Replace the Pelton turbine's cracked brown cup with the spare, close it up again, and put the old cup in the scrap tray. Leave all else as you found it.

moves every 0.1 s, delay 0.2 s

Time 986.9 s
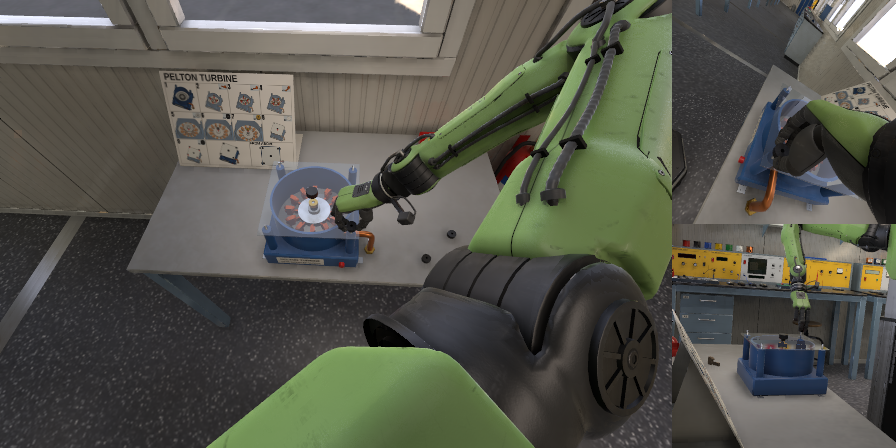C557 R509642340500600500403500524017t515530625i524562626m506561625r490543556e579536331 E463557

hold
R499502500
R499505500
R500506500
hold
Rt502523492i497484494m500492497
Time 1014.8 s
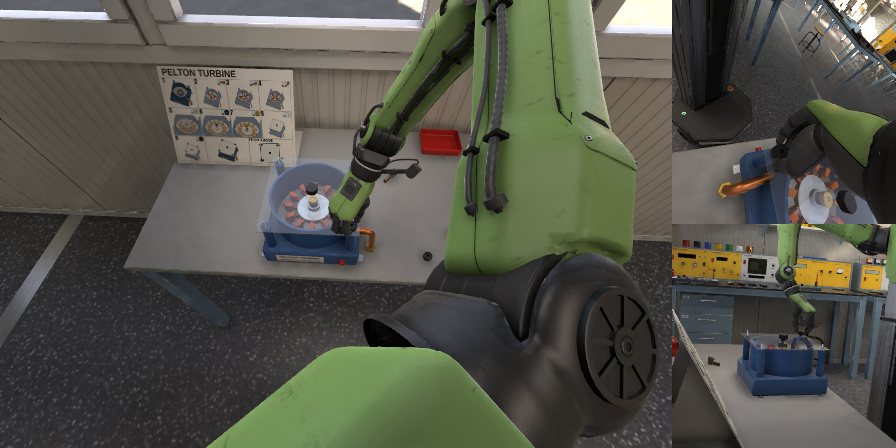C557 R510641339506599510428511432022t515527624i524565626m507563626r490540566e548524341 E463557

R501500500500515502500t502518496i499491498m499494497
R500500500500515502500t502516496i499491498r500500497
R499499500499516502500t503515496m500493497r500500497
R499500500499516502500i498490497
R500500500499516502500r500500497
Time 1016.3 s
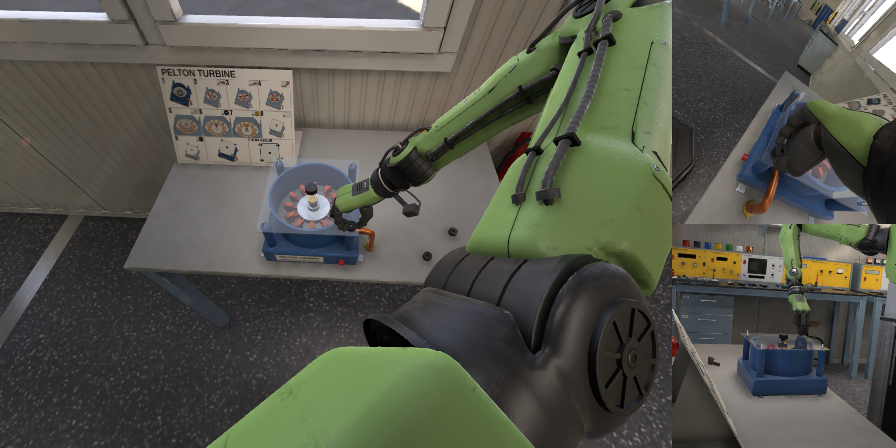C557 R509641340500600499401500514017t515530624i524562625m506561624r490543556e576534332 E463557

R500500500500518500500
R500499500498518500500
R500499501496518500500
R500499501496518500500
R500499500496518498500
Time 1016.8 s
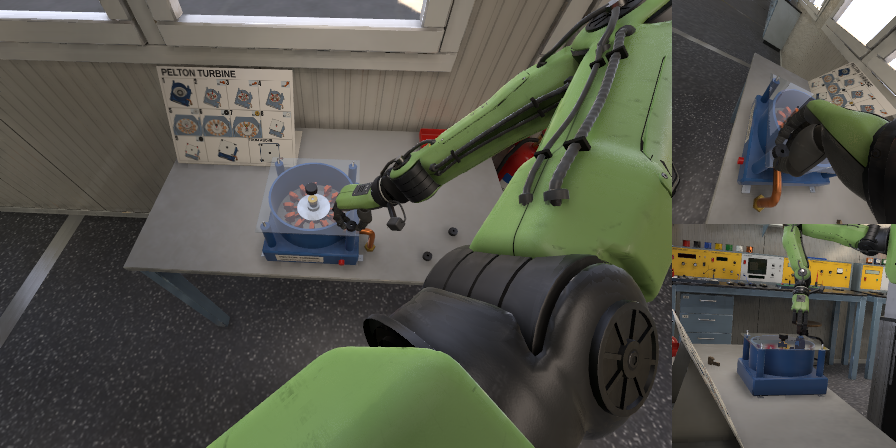C557 R509641340500600497413501549017t514530624i524562625m505561624r490543556e579536330 E463557

R499499500496517496500
R498499500497517495500
R497499500499516495500
R497499500501516496500
R498499500503515497500
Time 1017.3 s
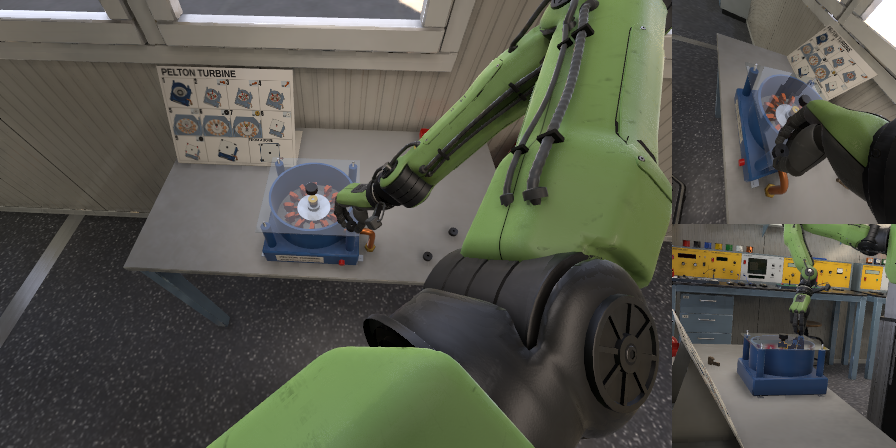C557 R509641340504600492433509573017t515530625i524562625m505561624r490543556e566530336 E463557

R498499499504515499500
R498499499504514500500
R499500499504513501500
R499500500503510501500
hold
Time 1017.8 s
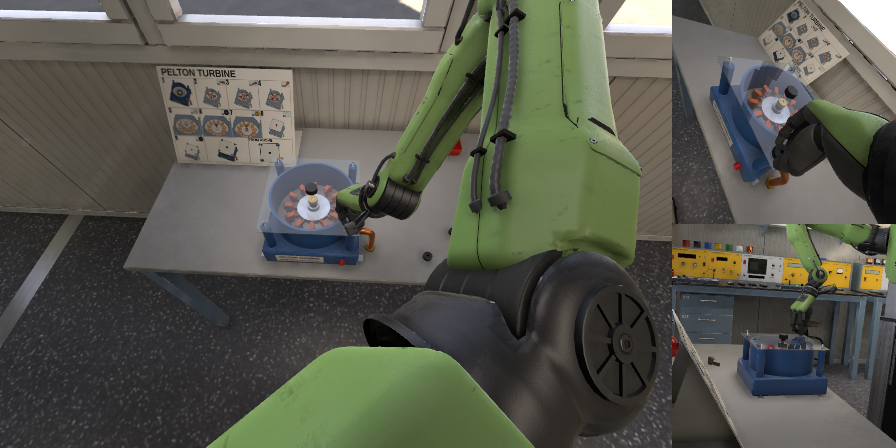C557 R508641340504600496455505589017t515530625i524562625m505561625r490543556e550528341 E463557

R499500500
hold
hold
Rt502512497i498494499m500496499
Rt501500500i500501500m500499500
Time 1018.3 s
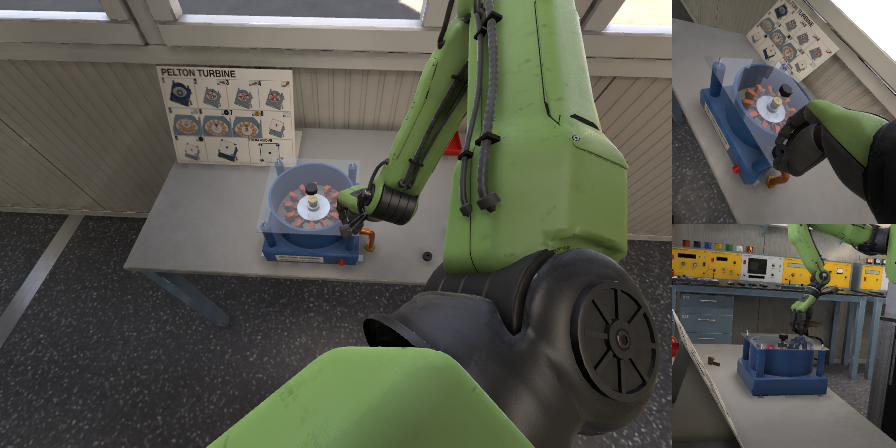C557 R508641340503600497459504591017t514530625i524562626m505562625r490543556e547528342 E463557

Rt500498500i500501500m500501500
Rt500498500i500503500m500503500
Rt500497500i500504500m500504500
Rt501494500i500508500m500508500r500499502
Rt501492499i500509499m501509500r500499505
Rt501494499r500499505
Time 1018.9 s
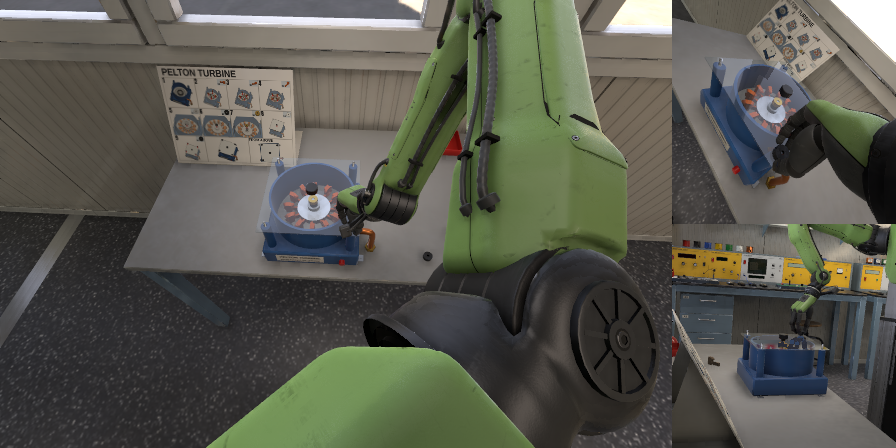C557 R508641340503600497458504591028t514525625i524567626m505567625r490543556e547528342 E463557

Rt501498500r500499506
Rr500499505
R500500500499498500500m500501500r500499504
R500499500498493499500r500499503
R500499500497488499500
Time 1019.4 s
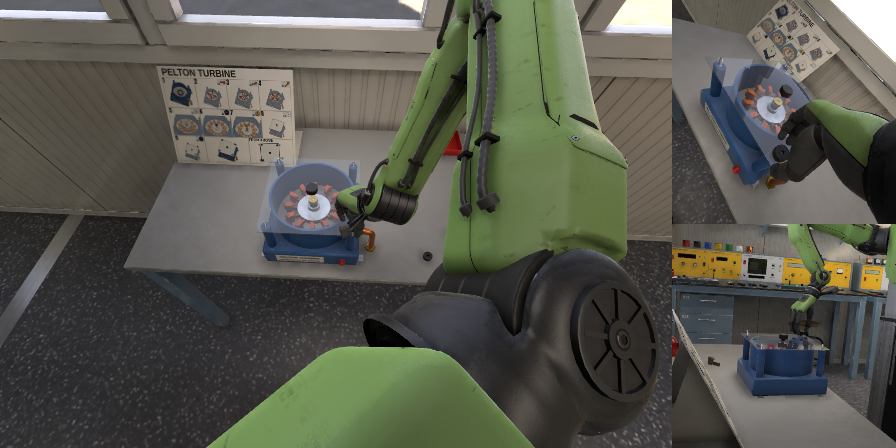C557 R508641340504600497457505590039t515519625i524574625m506574625r490541564e548528342 E463557

R499500500496486499500r500500501
R500500500496485500500
R500500501497485502500
R501499500498485504500
R502499500500484505500
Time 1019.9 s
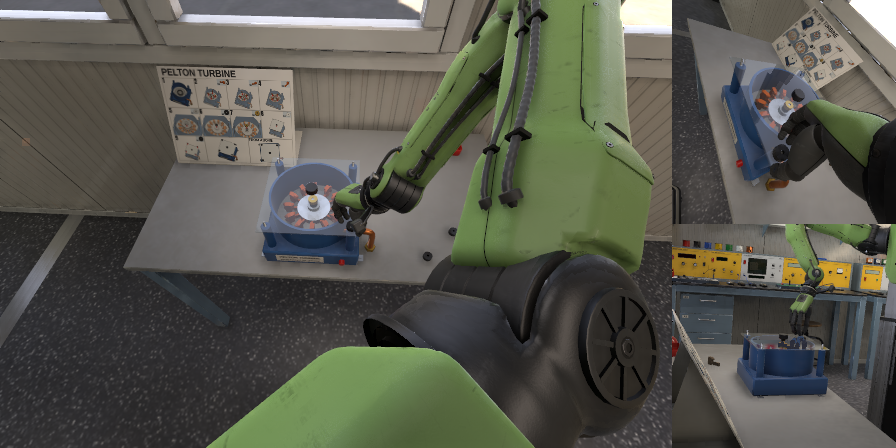C557 R509641340505600492437510577040t515520625i524574625m506574625r490540566e562529338 E463557

R501500499502483505500
R501500499503483504500
R500501499504483503500
R499501500505482501500
R499501500504482500500
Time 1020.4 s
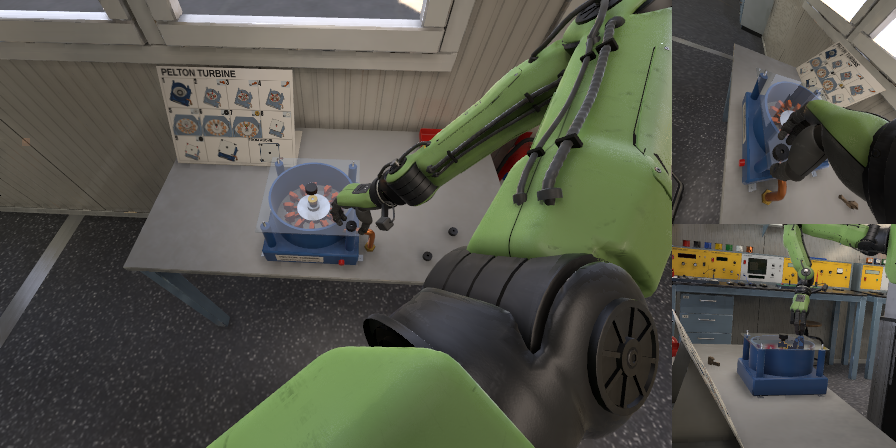C557 R509641340500600496416502554040t515520625i524574625m506574625r490540566e579536330 E463557

R499501500503482499500
R499501500501482500500
R500501500499481501500
R500500500498481501500
R500499500499482500500
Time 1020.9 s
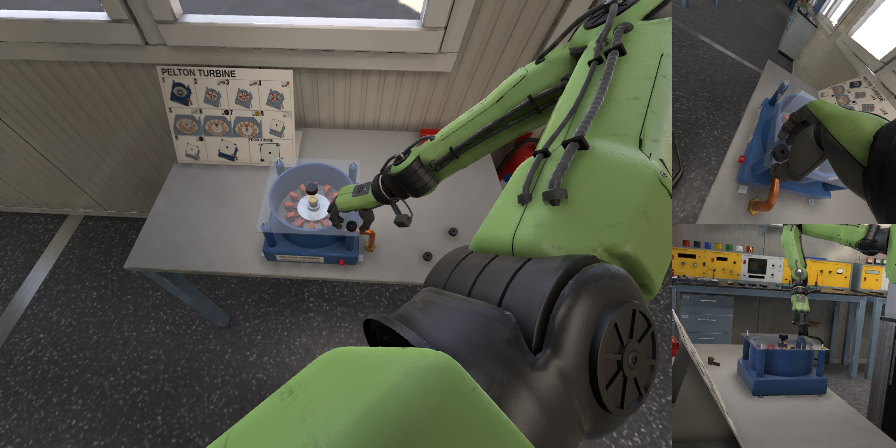C557 R509641340500600500403500523040t515520625i524574625m506574625r490540566e579536330 E463557

R500498500501482499500
R500498499502482498500
R500499499503482497500
R500499499503482497500
R499499499503482497500
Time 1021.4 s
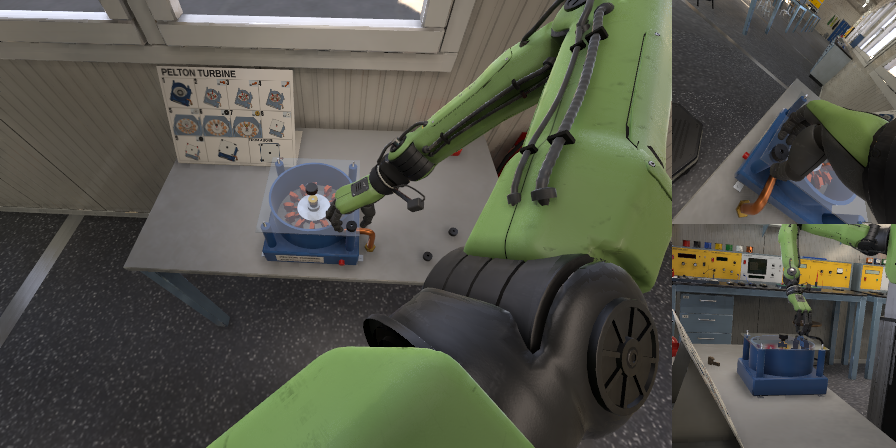C557 R509641339502600502401502489040t515520625i524574625m506574625r490540566e571531334 E463557

R499499499503483497500
R500500499502483497500
R500500500501483498500
R500500500501484498500
R500500500501484498500
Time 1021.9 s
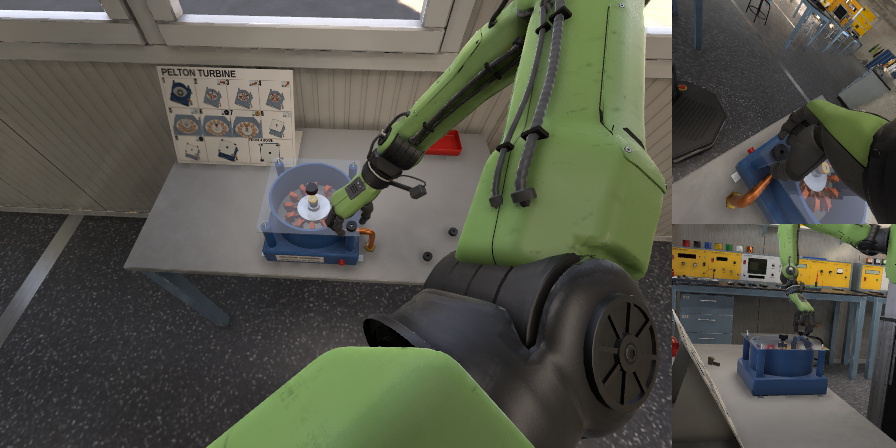C557 R510641339505600508409508458040t515520625i524574625m506574625r490540566e561526338 E463557

R500500500501485498500
R500500499500485498500
R500500499500486498500
R500500500499486499500
R500500501499490499500
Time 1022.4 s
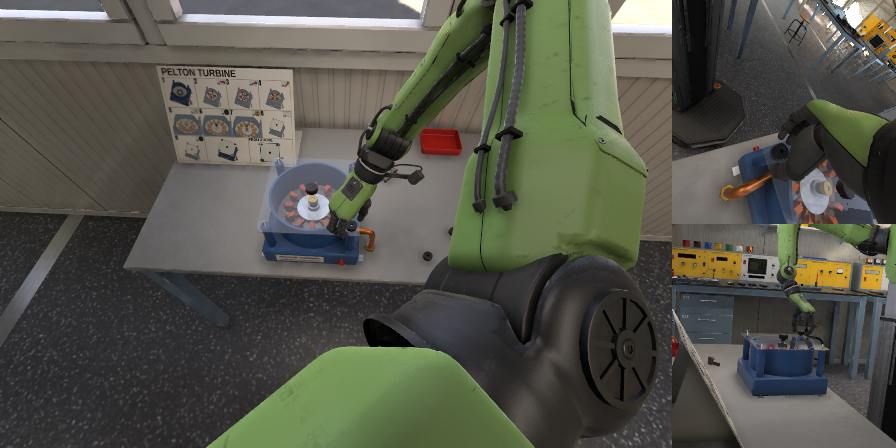C557 R510641339506599510425511435040t515520625i524574625m506574625r490540566e550524341 E463557

R500500500
R500499500500499500500
hold
Rt500506499i499496500m500495500
hold
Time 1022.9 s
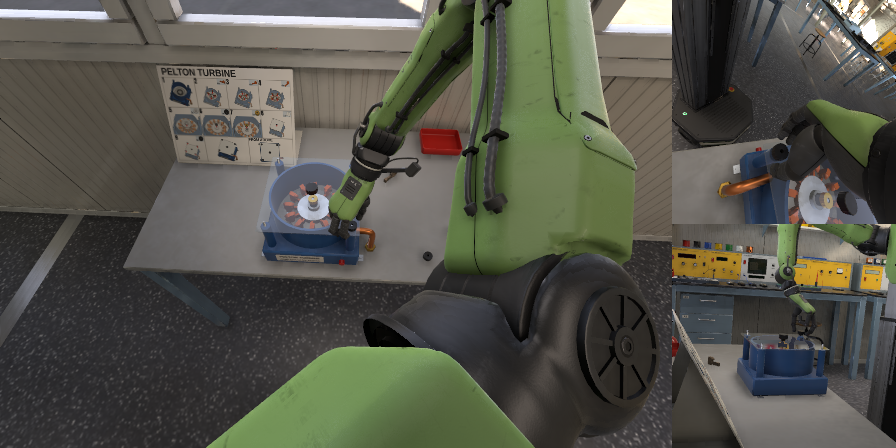C557 R510640339505599509431510428040t515520625i524574625m506574625r490540566e547524341 E463557

Rt500505500i500496501m500495500
Rt500503500i500497500m500495500
Rt500503500i500496500m500495500
Rt500503500i500495500m500495500
Rt500503500m500495500
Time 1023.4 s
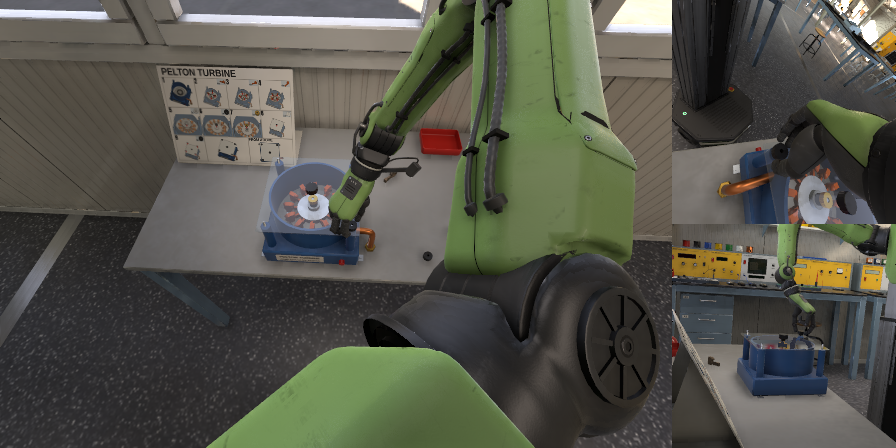C557 R510640339505599509431510428027t515526624i524569625m506567625r490540566e547524341 E463557

Rt500503500i500496500m500495500
Rt500499500i500499500m501500500
Rt500507498i499496499m500497498r500500499
Rt501516496i499493498m500494497r500500497
Rt502521493i499490497m499490496
R500500499501503500500r500500497
R500500499501508500500t501513497i499492498m499493498r500500497
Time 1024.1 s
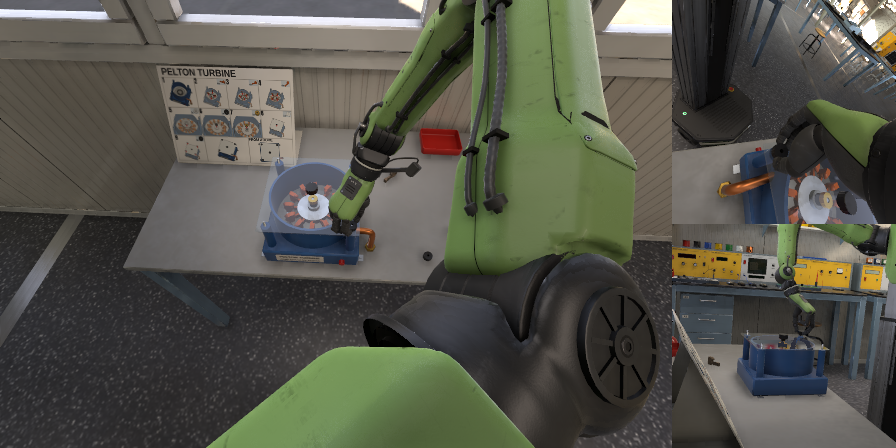C557 R510640339505599509431510428018t515530624i524564625m506562625r490540564e547524341 E463557

R500499499501512501500r500500497
R500500499501514501500t501513496r500500497
R500500500500515501500t502514496r500500497
R500500500500515502500
R500500500499516502500t503514496r500501498
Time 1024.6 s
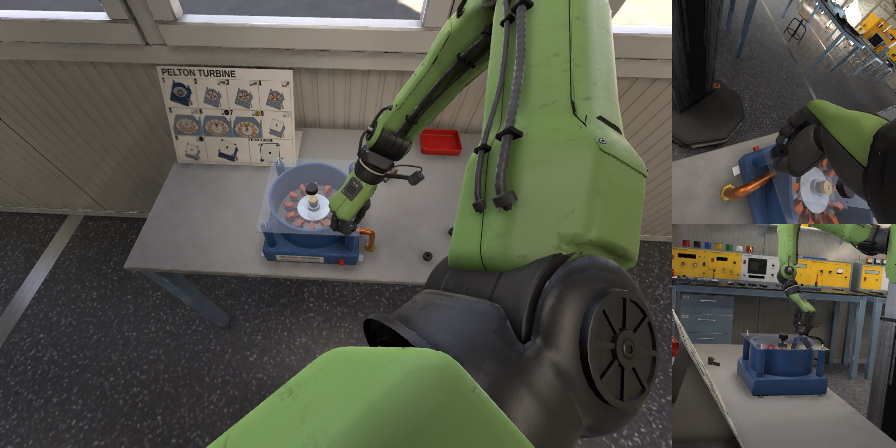C557 R510641339506599509418510444018t514530624i524563625m505562625r490540559e554525340 E463557

R500499500499516502500
R500500500499516503500
R500500500498517503500r500501499
R500500500497518503500
R500500500497518503500
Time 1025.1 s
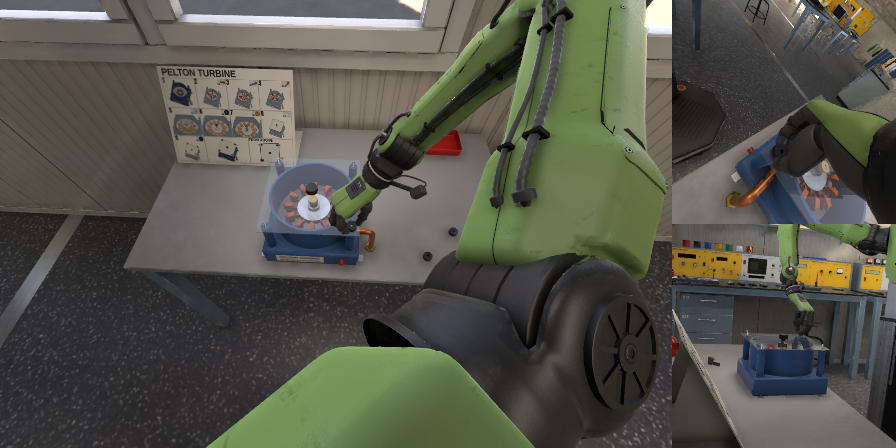C557 R509641339504600506404505471018t515530624i524563625m505562625r490541557e565528336 E463557

R500501500497518502500i498493498r499501499
R500501500497518502500t503515496i498492498m500493497
R499501500498518502500t503517495i498491497m500491496
R499502500498518502500t503519494i498490497
R499502500500519501500t503521493
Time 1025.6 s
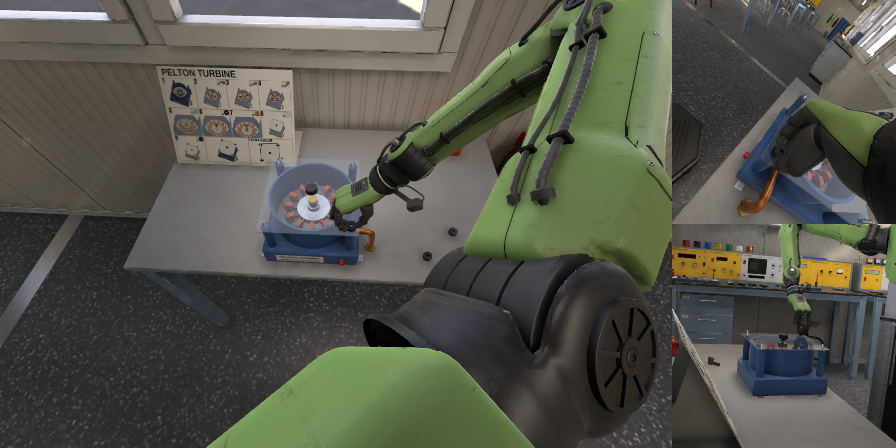C557 R509641340501600500400501504018t515530624i524563625m505561625r489543556e574533333 E463557

R499501499502519500500
R500500500501519499500
R500500500500518500500
R500500500498518500500
R500499501497518500500
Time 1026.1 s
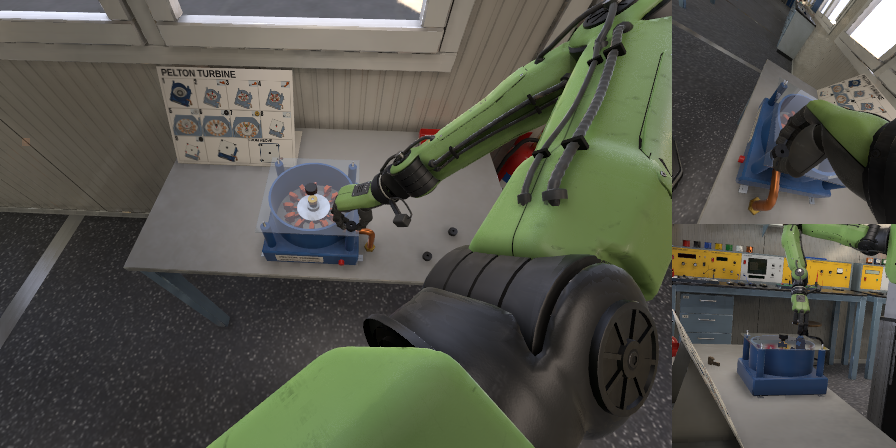C557 R509641340500600500407500537017t515529624i523562625m505560625r489543556e580537330 E463557

R500499501496518500500
R499499501496518498500t503518494i499492497m500493497
R499499501496517497500t503520494i499491497
R498499501498517495500t502514496i499493498m501495498
R497499500500516495500
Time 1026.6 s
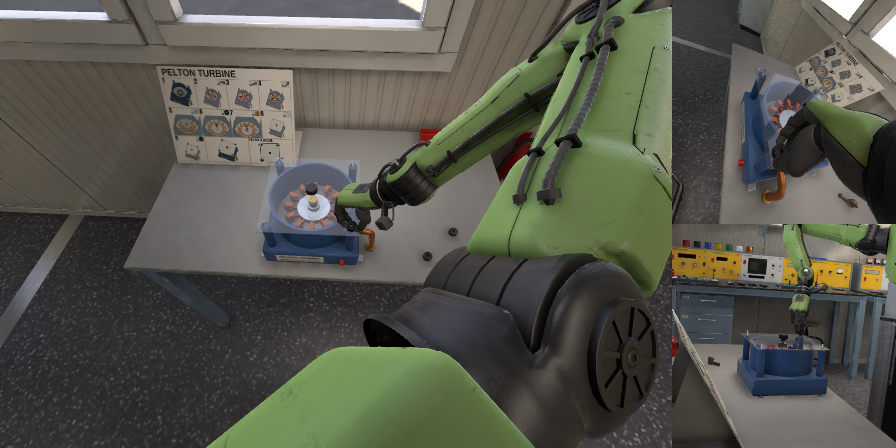C557 R509641340501600493424506565017t516530624i524563625m505561625r489543556e574534333 E463557

R497499499501516496500t501517495i499492498m500494498
R498499499502515498500t502517495i499493498
R498499499503515499500t503519494i499493497
R499500499504514499500t504521493i498492497m500492496
R499501499504513500500t503522493i498491497
